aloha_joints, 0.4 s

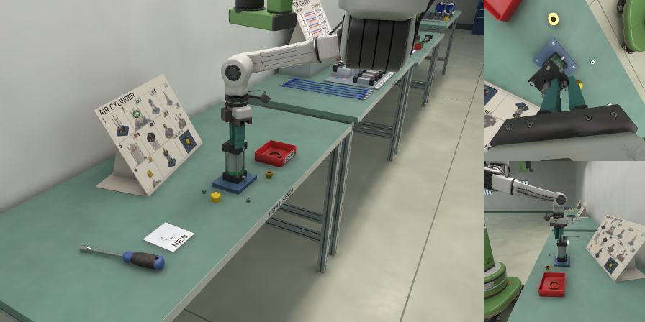R joints 59 79 -105 86 -100 75 134, 808 -115 157, 0 0 -100, -97 25 0, 19. Torso joints 571. Base. Camera -52 676 684, 65 -61 -45, -68 -73 1
[1.035, 1.385, -1.827, 1.500, -1.745, 1.307, 2.340, 0.21, 0.571, 0.000, 0.000, 0.000]

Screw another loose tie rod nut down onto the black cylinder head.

[1.035, 1.385, -1.827, 1.500, -1.745, 1.307, 2.341, 0.15, 0.571, 0.000, 0.000, 0.000]
